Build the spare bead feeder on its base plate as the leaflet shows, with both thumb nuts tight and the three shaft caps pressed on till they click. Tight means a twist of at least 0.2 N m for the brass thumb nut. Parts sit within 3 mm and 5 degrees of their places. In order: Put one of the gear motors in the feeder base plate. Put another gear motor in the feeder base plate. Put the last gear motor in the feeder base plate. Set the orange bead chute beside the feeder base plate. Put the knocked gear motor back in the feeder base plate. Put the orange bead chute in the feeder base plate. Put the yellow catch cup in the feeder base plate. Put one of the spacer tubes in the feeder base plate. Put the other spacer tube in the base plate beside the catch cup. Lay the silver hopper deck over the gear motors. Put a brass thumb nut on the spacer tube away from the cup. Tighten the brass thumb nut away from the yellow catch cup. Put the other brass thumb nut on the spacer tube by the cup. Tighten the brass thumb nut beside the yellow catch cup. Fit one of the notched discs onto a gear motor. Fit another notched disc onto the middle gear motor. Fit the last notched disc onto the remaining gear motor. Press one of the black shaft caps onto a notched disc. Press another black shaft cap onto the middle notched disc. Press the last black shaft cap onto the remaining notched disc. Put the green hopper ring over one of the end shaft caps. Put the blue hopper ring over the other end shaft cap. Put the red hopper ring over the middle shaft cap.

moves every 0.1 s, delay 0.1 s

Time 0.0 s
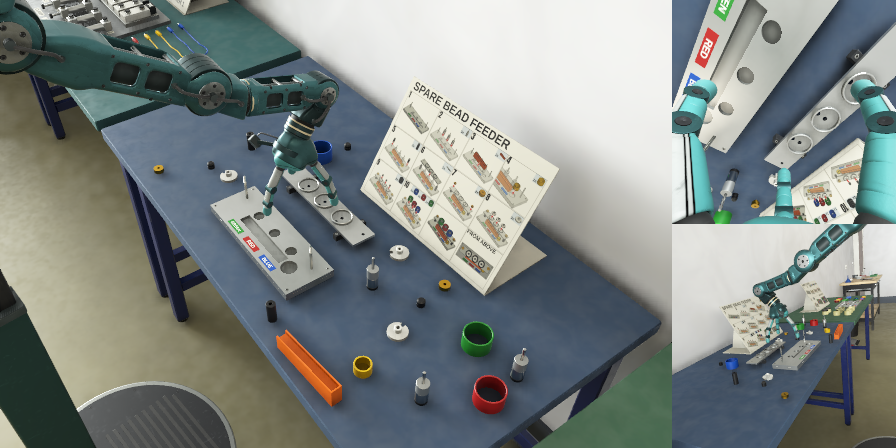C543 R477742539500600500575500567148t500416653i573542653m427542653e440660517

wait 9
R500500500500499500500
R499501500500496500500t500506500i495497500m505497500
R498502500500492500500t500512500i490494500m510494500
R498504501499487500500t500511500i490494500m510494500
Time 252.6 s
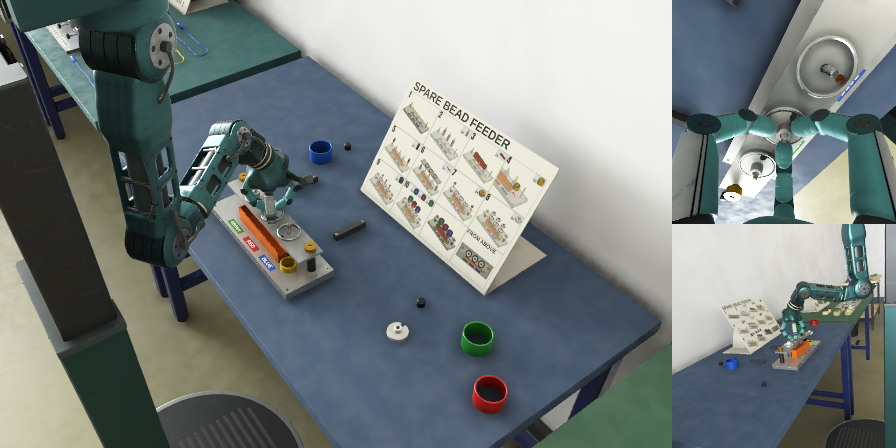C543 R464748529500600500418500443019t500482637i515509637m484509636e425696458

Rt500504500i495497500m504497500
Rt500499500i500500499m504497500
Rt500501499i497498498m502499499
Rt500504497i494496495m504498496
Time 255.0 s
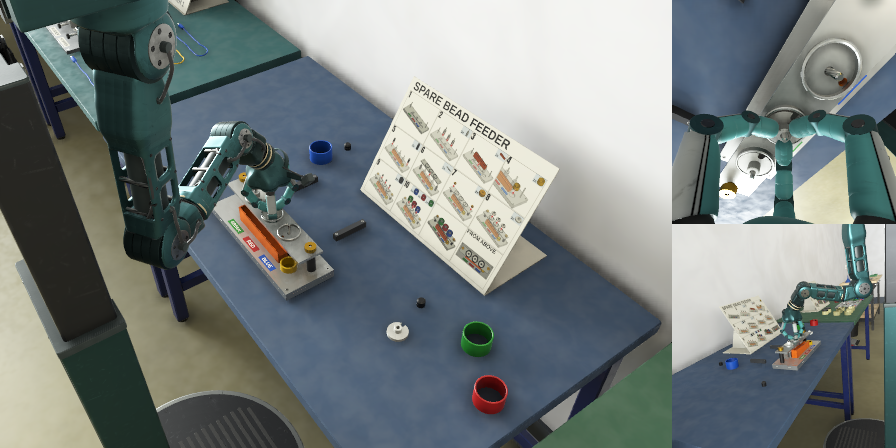C543 R464748529500600500421500438014t500485636i513508637m487508636e425696457

Rt500494500i506503500m495503500
Ri506503499m495503500
hold
hold
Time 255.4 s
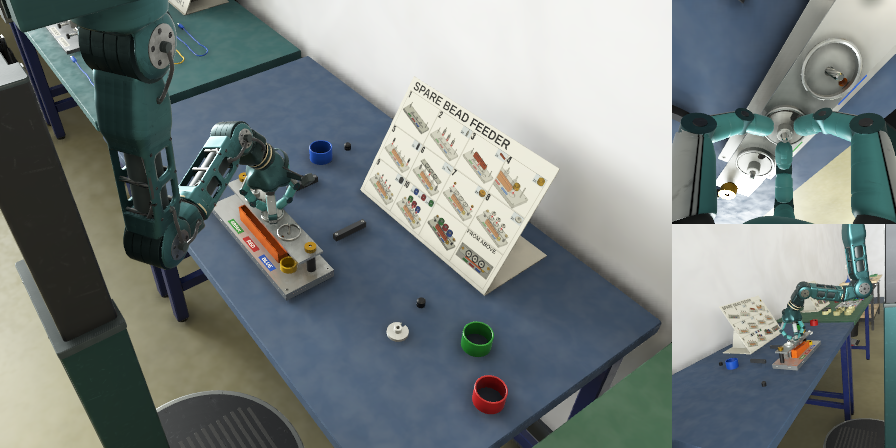C543 R464748529500600500421500438025t500479637i518511637m482510636e425696457

Rt500499500
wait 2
R500497500
R500494500
R500489500
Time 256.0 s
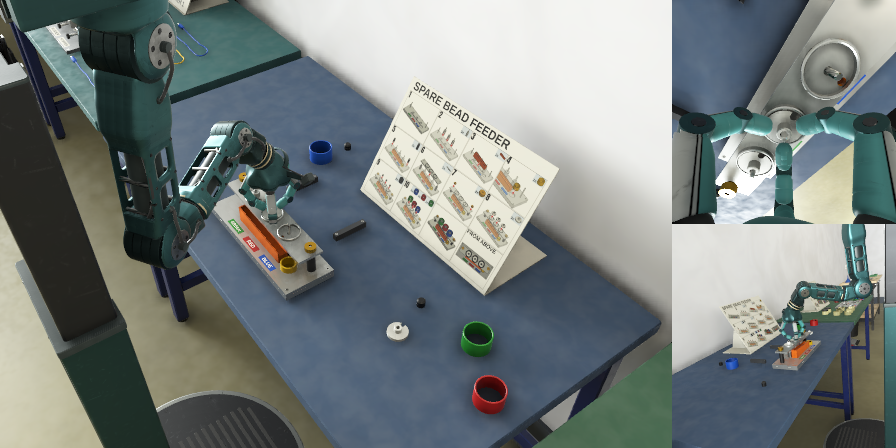C543 R464747529500600500421500438028t500478636i520511636m481511636e425696457

R500484500
R500478500
R500475500
R500479500
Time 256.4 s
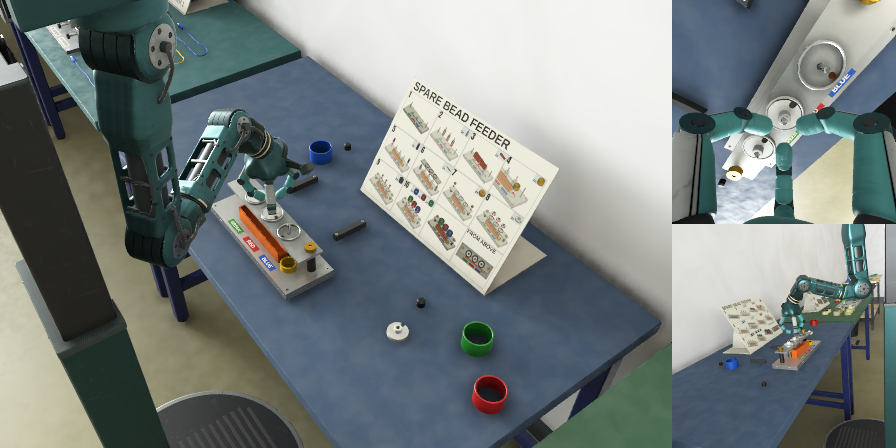C543 R464739529500600500421500438028t500478636i520511636m481511636e425696458

R500485500
R500492500
R500497500
hold
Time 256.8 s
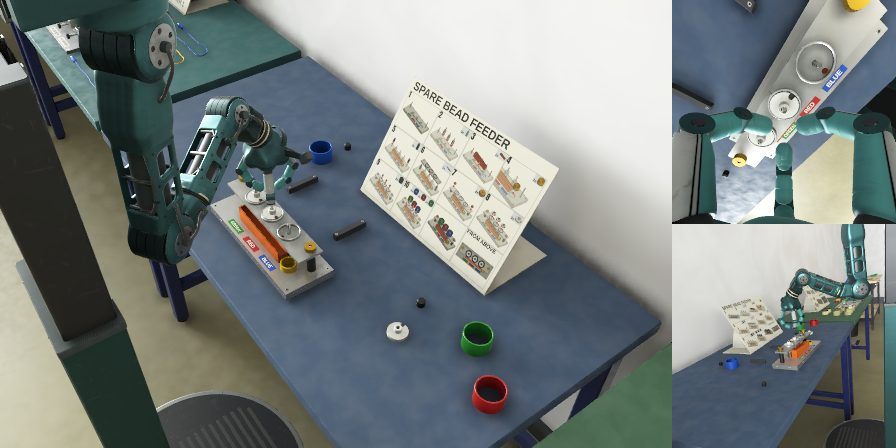C543 R464733529500600500422500438028t500478636i520511636m481511636e426697460

hold
R509503491500503500500t500497500i502501500m497502500
R519505481500508500500t500493500i506503500m494504500
R529508470500512500500
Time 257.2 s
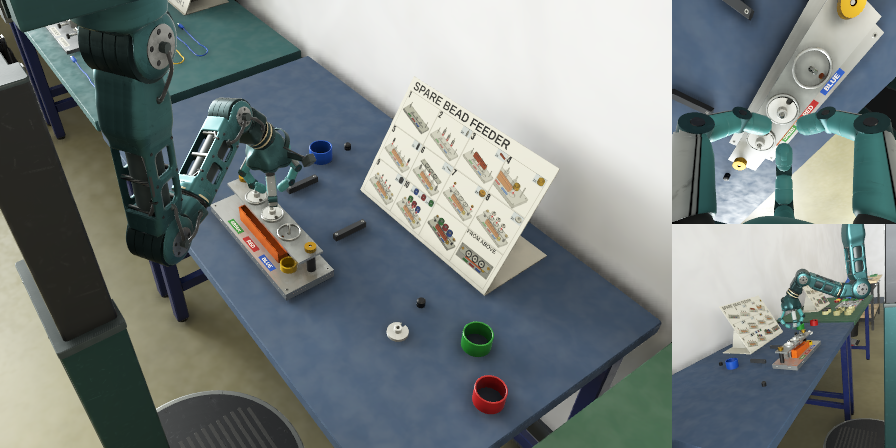C543 R466734526500600500419500441031t500476636i521512636m480512636e425696459

R536510463500515500500
R538511460500517500500
R538511460499517499500
R539511460499517499500
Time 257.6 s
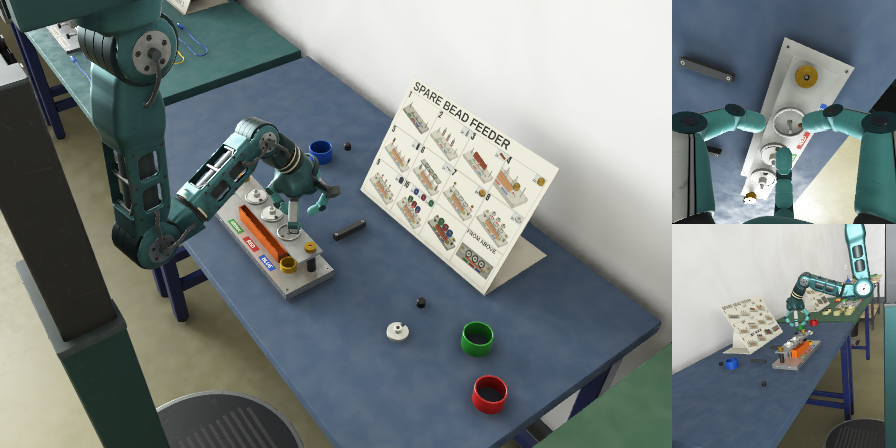C543 R481738511499600501408499461042t500471636i525515636m475514636e420696458

R539511461499517499500
R539511460499517499500
R539511460499516499500
R539511460499516499500
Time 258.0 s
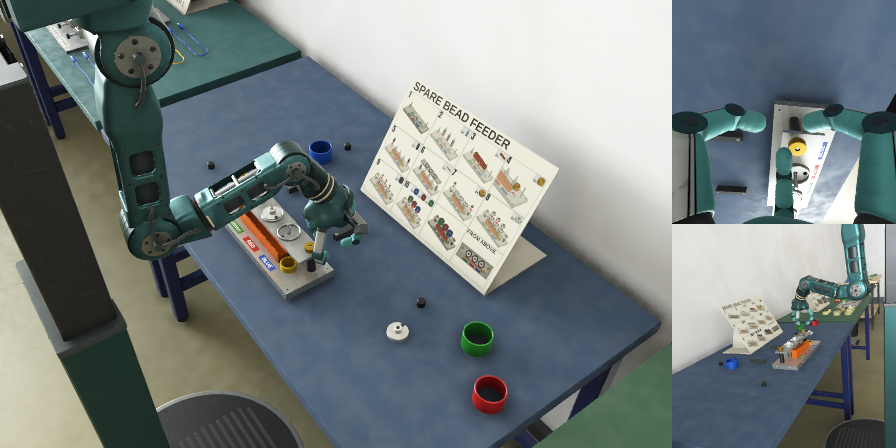C543 R498743494499600501401499485042t500471636i525515636m475514636e420696464

R540510460499517499500
R540510460499517499500
R539510461499516499500
R536510464499515499500
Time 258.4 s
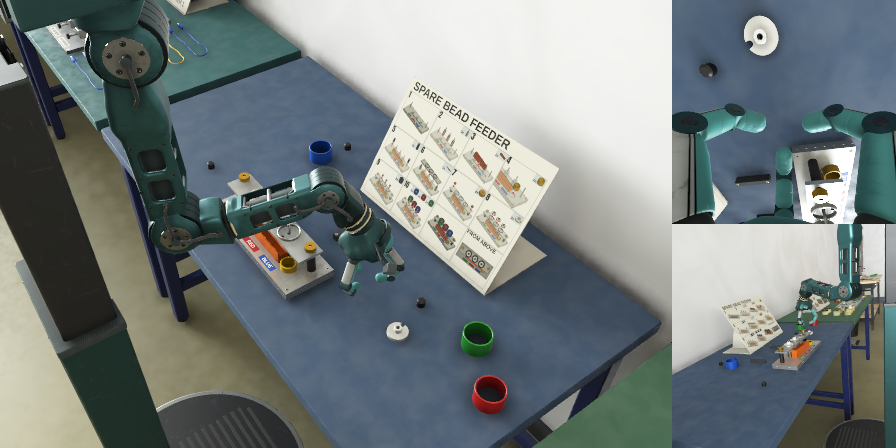C543 R515748476499600501400499510042t500471636i525515636m475514636e430697469

R532509468499514499500
R525507475499511499500
R518504482499508500500
R509502491
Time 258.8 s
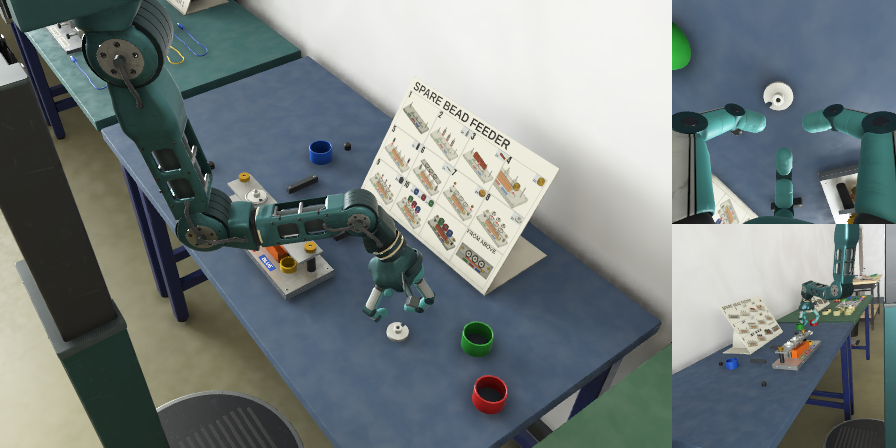C543 R527751464500600500404499528042t500471636i525515636m475514636e443696468

R503500497
R500500500500500499500
hold
hold
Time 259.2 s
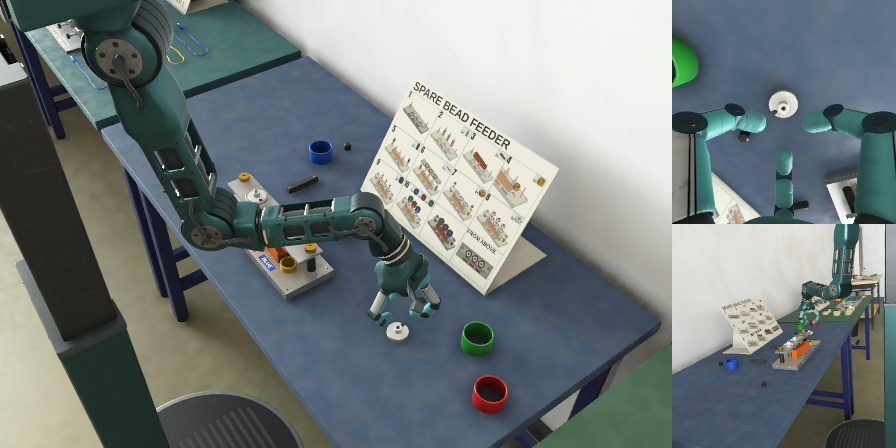C543 R528752462500600500405500530042t500471636i525515636m475514636e446695468

R501512500t500504500i498499500m502499500
R501524500t500506500i496498500m504498500
R500530500i496498500
R500530500t500503500i496498500m504498500
